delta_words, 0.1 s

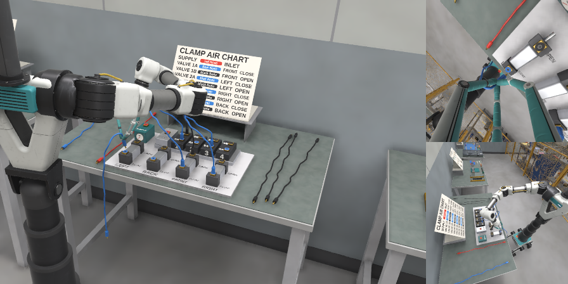R -323 824 1504, -30 87 -38, 95 27 -13, 0, tips 0 -5 200, 2 4 198, -6 4 201. Base. Camera 1803, 2 48 87, 100 -5 0

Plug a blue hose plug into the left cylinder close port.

R right 0 open 52t500532484i469480481m540477476 B500500500
